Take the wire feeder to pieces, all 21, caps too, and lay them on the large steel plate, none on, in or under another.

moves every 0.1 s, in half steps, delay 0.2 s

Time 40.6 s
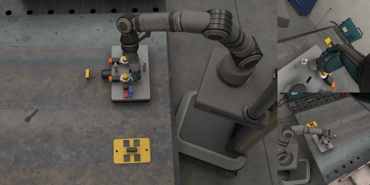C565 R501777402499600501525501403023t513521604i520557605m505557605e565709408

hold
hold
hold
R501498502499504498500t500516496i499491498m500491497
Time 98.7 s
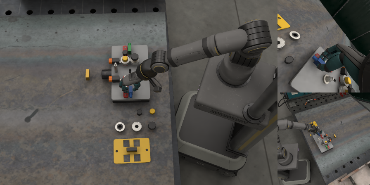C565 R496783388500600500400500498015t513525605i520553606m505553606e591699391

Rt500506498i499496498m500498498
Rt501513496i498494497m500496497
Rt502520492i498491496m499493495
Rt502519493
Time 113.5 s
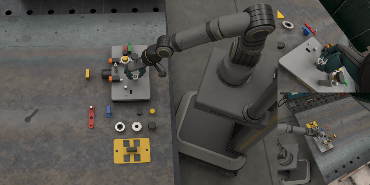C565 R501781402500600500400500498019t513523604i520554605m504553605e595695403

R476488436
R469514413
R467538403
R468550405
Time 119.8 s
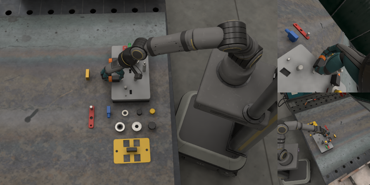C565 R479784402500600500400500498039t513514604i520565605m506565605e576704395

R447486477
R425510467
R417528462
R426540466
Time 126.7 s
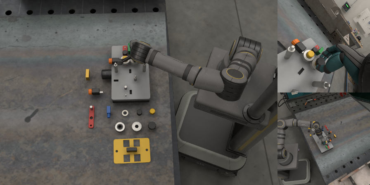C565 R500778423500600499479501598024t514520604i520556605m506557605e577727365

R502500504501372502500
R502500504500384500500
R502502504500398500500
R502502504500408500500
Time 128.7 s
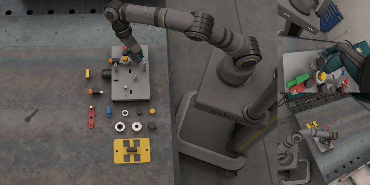C565 R501778423499600500567501425024t513521604i520557605m506558605e555719415

hold
hold
R501500502500504500500t500510498i499495499m500494498
R501498502500510500500t500501500i500499500m500499500e506492513
R499498503500528500500t500499500i500501500m500501500e514484520
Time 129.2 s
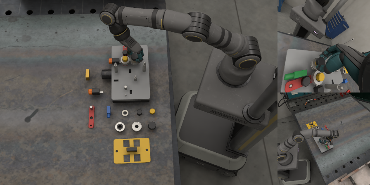C565 R501778423500600500574500433024t513521604i520557605m506558605e553721416

R499498503500550500500t500499500i500502500m500502500
R499500503500582500500t500498500i500502500m500502500
R501500502500608500500t500497500i500503500m500502500
R501498502498624501500t500496500i500504500m500503500
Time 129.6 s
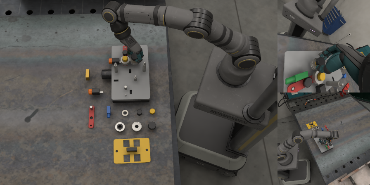C565 R501778423500600500563500422027t513519604i520558605m506560605e555718419

R501498502498630501500t500497500
R501496502500630500500e587434478
R501498502500630500500
R501498502500630500500
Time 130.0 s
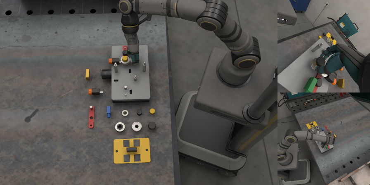C565 R500778423500600500495500400034t513516604i520562605m506563605e566707419

R502500504501628502500
R503498501501616502500
R503498501502604499500
R501498502502592499500
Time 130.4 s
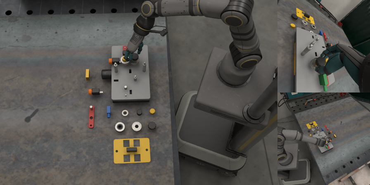C565 R501778423501600500423500436035t513515604i520563605m506563605e584697415

R498498501501580502500
R496498500501570502500
R497498499501564502500
R496500500500564500500
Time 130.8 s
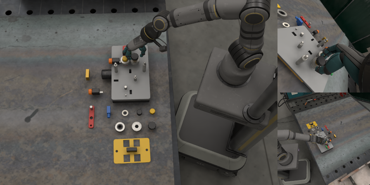C565 R501778423501600500400501492035t513515604i520563605m506563605e594694415

R498500501500570500500
R497500504501578502500
R497498504503586501500
R497496504503600501500e459514446
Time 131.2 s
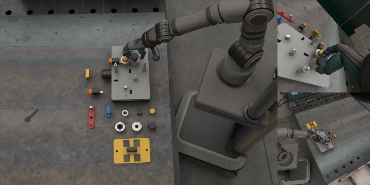C565 R501778423501600499405501533035t513515604i520563605m506563605e595694413

R497498504501616502500
R498498501501626502500
R499500503500630500500
R500500500500632500500
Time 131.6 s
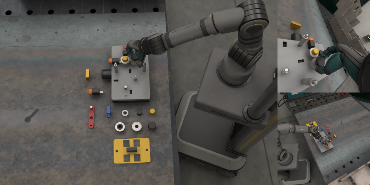C565 R501778423500600500441501581035t513515604i520563605m506563605e589696405

R500502500499632498500
R500502500499630498500
R500502500499624498500
R500502500499588498500
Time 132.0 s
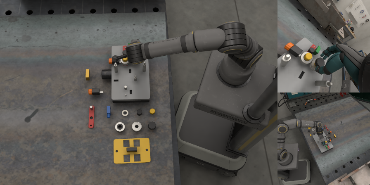C565 R501777423499600500520500598035t513515604i520563605m506563605e573707393

R501502502499546498500
hold
R502500504498502501500
hold
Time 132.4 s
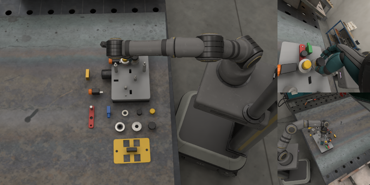C565 R501778423500600501571499570035t513515604i520563605m506563605e560717393

hold
R501498502500496500500t500503500i500497500m500497500
R501496502500492500500t500505500i500494500m500495500
R501496502500490500500t500505500m500495500
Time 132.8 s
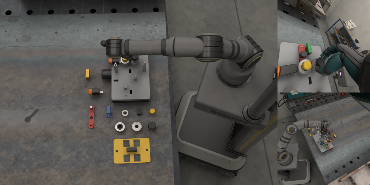C565 R501778423500600500572500569035t513515604i520563605m506563605e560717393

R501498502500486500500t500504500i500494500m500495500
R501500502500474500500t500499500i500494500m500495500
R501498502500456500500i500494500m500499500
R499498503500424500500t500505499i499497499m500498499
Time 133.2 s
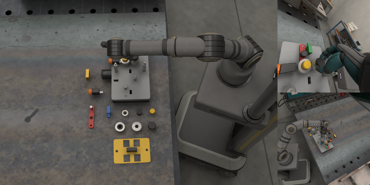C565 R501778423500600500568500574027t513518604i520558606m506558605e562716393

R498498501500394500500t500515497i499495498m499495498
R500498500500374500500t501523494i498492497m499491497
R501498502500370500500t501523493i498490496m499491496
R503498501500368500500t501523493i498489496m500490496
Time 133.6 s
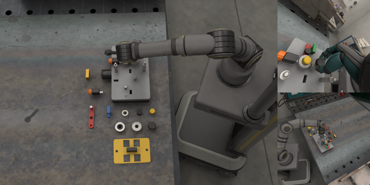C565 R501778423500600500532500595025t513518604i520556606m506557605e570709392

R503500501500368500500t500522493
R503500501500370500500i499489497
R503500501499376498500
R504500503498394501500
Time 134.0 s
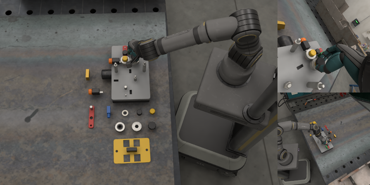C565 R500778423500600500452500588023t515520604i520556605m505556605e587697403

R504500503498416501500
R502500504500432500500t499520494i498487496m499489496
R502500504500438500500
R503500505500438500500
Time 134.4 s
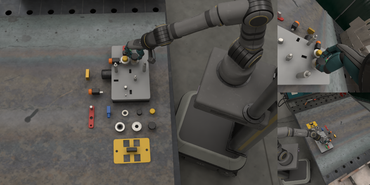C565 R501778423500600500407500537023t514521604i520557605m506557605e595694413

R503500505500436500500
R503500505500434500500
R502500504498434501500
R500500504497418499500
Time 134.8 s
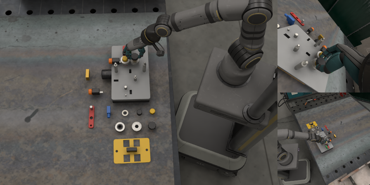C565 R501778423501600501400501498023t514521604i520557605m505557605e595694415

R500500504497396499500
R500500504498378501500e409532504
R500498504498370501500t499520494
R500500504498368501500
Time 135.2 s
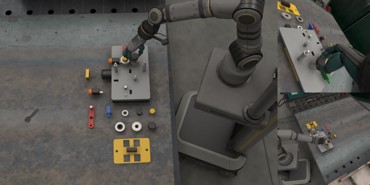C565 R501778423501600501414501449023t513521604i520556605m505557605e588696415

R500500504497368499500
R500500504497368499500
R498500505499370498500
R498500505500370500500e425572505
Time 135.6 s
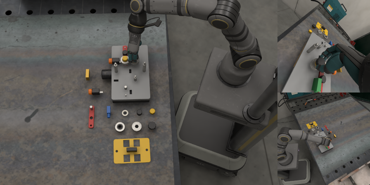C565 R501778423500600501478501402023t513520604i520556605m505557605e570704417

R499500503500370500500
R499500503499402498500
R499500503499446498500
hold
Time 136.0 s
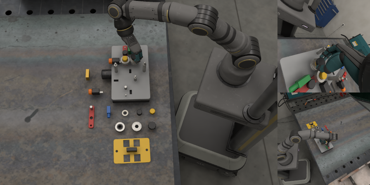C565 R501778423499600500557501418023t513520604i520556605m505557605e557717419

hold
hold
R498500501500504500500t499514497i499492498m500493498
R498498501500510500500t500503500i500498500m500498500
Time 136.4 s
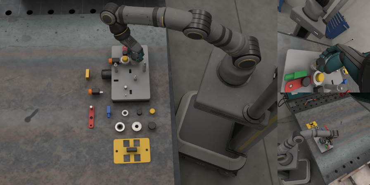C565 R501778423500600500575500433023t512520604i520556605m505557605e554720418

R498498501500528500500t500499500i500501500m500501500
R499500503500550500500t500499500i500501500m500501500
R499500503500582500500t500498499i500502499m500502499
R499500503500610500500t500498500i500502500m500502500e552444497
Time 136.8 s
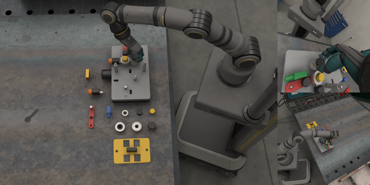C565 R501777423500600500570500429026t512519605i521557606m505558606e554719419

R499498503500626500500t500496500i499506500m500505500
R500498500498630501500i499506500
R501498502498630501500i499504500m500503500
R503498501500630500500t501499500i500501500
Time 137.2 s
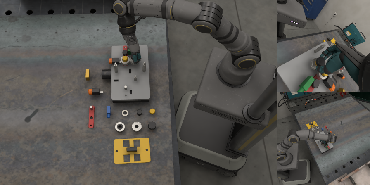C565 R501778423500600501515501401031t512517604i521560605m505561605e562710419

R501498502500630500500
R501498502500628500500
R502498504501616502500
R501500502503604501500
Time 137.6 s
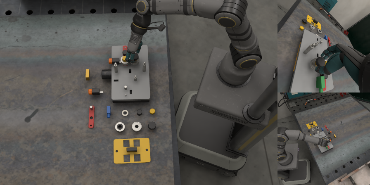C565 R501778423501600500438501422036t513515604i520564605m505564606e579699416

R501500502503592501500
R498498501501580502500
R497496499501570502500
R497498499500564500500
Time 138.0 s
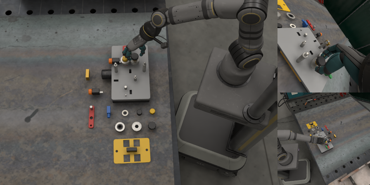C565 R501778423501600500402501480036t513515604i520564605m505564606e593695415

R496498500500564500500
R496500502500570500500
R497498504501578502500
R497498504503584501500e476508463
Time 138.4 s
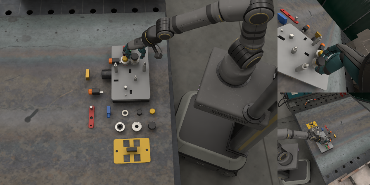C565 R501778423501600499402501522036t513515604i520564605m505564606e596694414

R497498504503600501500
R497498504503616501500
R499498503501628502500
R501500502500632500500
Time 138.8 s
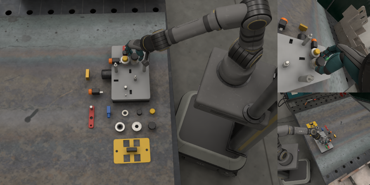C565 R501778423501600500427501568036t513515604i520564605m505564606e592695408

R500502500500632500500
R500502500499632498500
R500502500499630498500
R500502500499624498500
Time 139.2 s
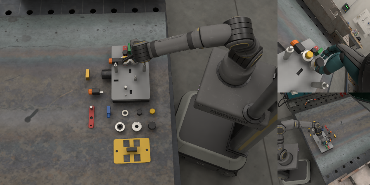C565 R501777423499600500499500600036t513515604i520564605m505564606e578703395

R500502500499588498500
R501502502497546499500
hold
R501500502498502501500
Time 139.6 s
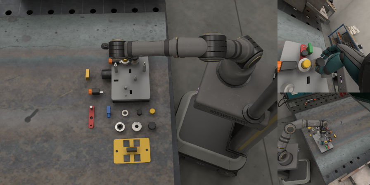C565 R501777423500600501567499574036t513515604i520564605m505564606e562717393

hold
Rt500502500i500497500m500497500
R501500502500496500500t500505500i500495500m500495500
R501498502500494500500i500495500m500495500
R501498502500490500500t500504500i500495500m500494500
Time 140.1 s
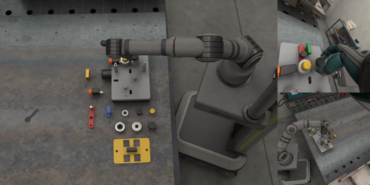C565 R501778423500600500572500570036t513515604i520563605m505564605e560718393

R501498502500488500500t500499500i500495500m500495500
R501500502500474500500i500495500m500494500
R501500502500458500500t500504499i500498499m500498499
R499498503498426501500t500514497i499495498m500496497
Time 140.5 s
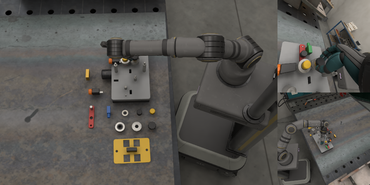C565 R501777423500600500568500573027t513518605i520558606m505558606e561717393

R498498501500396500500t501522494i499492497m500493496
R499498503500376500500t501523493i499490497m500491496
R501498502500370500500t502522494
R501498502500370500500
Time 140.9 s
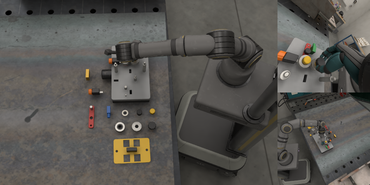C565 R501778423500600500533500594025t513519604i520557605m505556605e570709392

R501498502500370500500i498490497
R501498502500372500500
R501500502498376501500
R501500502498394501500
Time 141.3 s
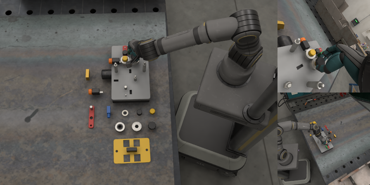C565 R501778423500600500453500588024t514520604i520557605m505556605e587698402

R501498502498416501500
R501500502500432500500
R501500502500438500500
R502500504500440500500
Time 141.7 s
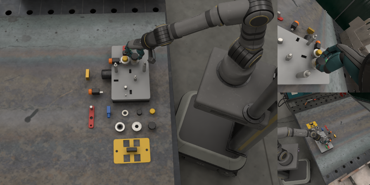C565 R501778423500600500407501537024t514521604i520558605m505557605e595694413

R502500504498438501500
R499500503497436499500t500519494i499487497m500489497
R499500503497434499500
R499500503497420499500
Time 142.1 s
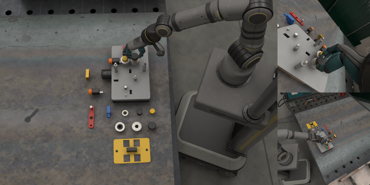C565 R501778423500600501400500499023t514522604i520559605m505557605e596694415

R500500500497398499500
R498500501497380499500
R498500501496372500500e396542505
R501500502496370500500
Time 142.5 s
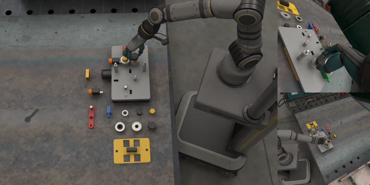C565 R501777423501600501413501451023t514522604i521558605m505558606e588696415

R501500502497368499500
R501500502497368499500
R501500502499370498500
R502500504499370498500
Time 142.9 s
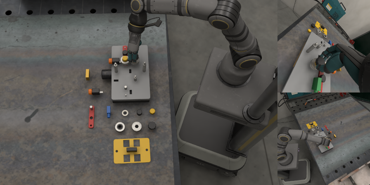C565 R501777423499600501476501403023t513521604i521557605m505557605e570704417

R502500504499370498500
R502500504498398496500
R501500502498444496500
R501500502499480498500
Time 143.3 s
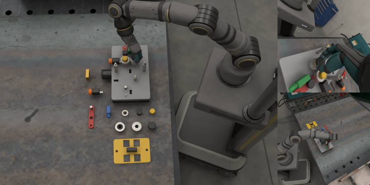C565 R501777423499600500556501417023t513521604i521557605m505557605e557716419

hold
hold
Rt502519494i498489497m500490496
R502500504500504500500t501509498i499495499m500495498
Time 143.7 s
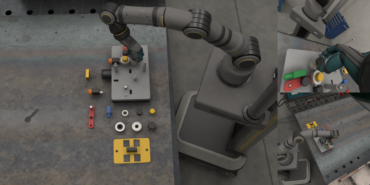C565 R501777423500600500575500433023t513521604i521557605m505557605e554720419

R502498504500510500500t500499500i500501500m500500501
R502498504500528500500m500501500
R500500504500550500500t500499500i500502500m500502500
R499500503500582500500t500499500i500502500m500502499
R499500503500608500500t501497500i500503500m500503500e551444496
